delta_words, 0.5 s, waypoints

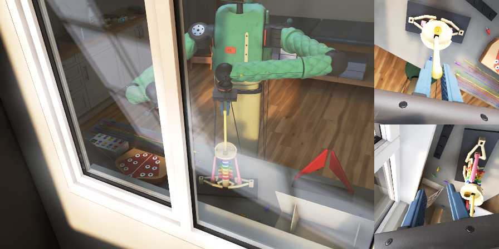R -122 902 1400, 39 85 -35, -2 38 92, 34. L 122 855 1458, 0 100 2, -98 -1 18, 15. Base. Camera 2097, -4 53 85, 100 7 0

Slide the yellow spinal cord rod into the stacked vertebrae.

R away 1 L down 158 away 2 tipaway 0 close 15 B500500500
